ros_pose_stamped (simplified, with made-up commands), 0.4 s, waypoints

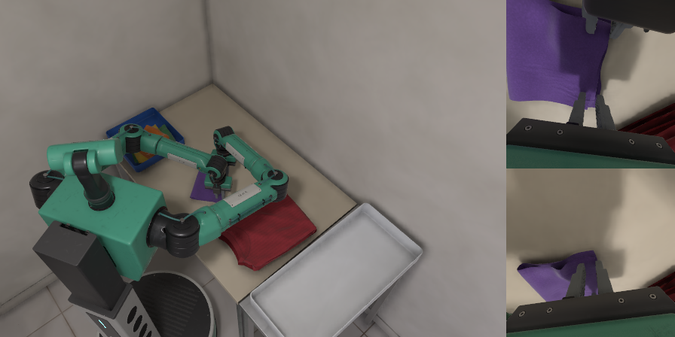R 574 -162 32, -29 -5 -96, 19 -98 0, 18. L 469 -188 25, 0 0 -100, 21 -98 0, 18. Base. Camera -449 -680 1543, 58 21 -79, 34 -94 0
right_pose: {position: {x: 0.5737, y: -0.1620, z: 0.0316}, orientation: {x: 0.984, y: 0.093, z: -0.149, w: 0.013}}
right_gripper: {position: 0.0178}
left_pose: {position: {x: 0.4691, y: -0.1875, z: 0.0245}, orientation: {x: 0.994, y: 0.105, z: 0.002, w: 0.002}}
left_gripper: {position: 0.0177}
base: {forward: 0.0000, left: 0.0000, turn_left: 0.000}

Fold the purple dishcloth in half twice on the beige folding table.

right_pose: {position: {x: 0.5773, y: -0.1776, z: 0.0359}, orientation: {x: 0.984, y: 0.093, z: -0.149, w: 0.013}}
left_pose: {position: {x: 0.4726, y: -0.2072, z: 0.0255}, orientation: {x: 0.994, y: 0.105, z: 0.002, w: 0.002}}
